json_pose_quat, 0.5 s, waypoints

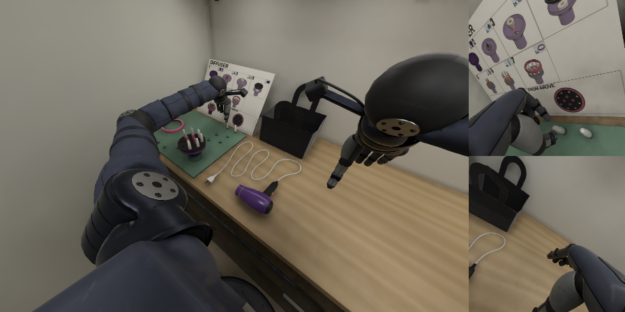R 435 76 235, 0 0 -100, 100 0 0, 96, tips 15 -12 123, 21 106 124, 4 106 125, -13 107 122, -28 104 102. L 537 620 74, 0 -1 -100, -74 -67 1, 8, tips 15 -30 124, 15 -63 125, 6 -44 74, -10 -41 66, -22 -39 60. Base. Head 49 44. Camera 103 62 495, 47 54 -70, 76 -65 0
{"right": {"position": [0.435, 0.076, 0.235], "rotation": [0.000, 0.707, 0.707, 0.000], "gripper": 0.096, "thumb": [0.015, -0.012, 0.123], "index": [0.021, 0.106, 0.124], "middle": [0.004, 0.106, 0.125], "ring": [-0.013, 0.107, 0.122], "little": [-0.028, 0.104, 0.102]}, "left": {"position": [0.537, 0.620, 0.074], "rotation": [0.004, 0.913, -0.407, 0.000], "gripper": 0.008, "thumb": [0.015, -0.030, 0.124], "index": [0.015, -0.063, 0.125], "middle": [0.006, -0.044, 0.074], "ring": [-0.010, -0.041, 0.066], "little": [-0.022, -0.039, 0.060]}, "base": [0.000, 0.000, 0.000], "head": [0.859, 0.774]}

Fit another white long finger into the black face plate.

{"left": {"position": [0.535, 0.619, 0.053], "rotation": [0.003, 0.913, -0.407, 0.001], "thumb": [0.015, -0.031, 0.124]}}
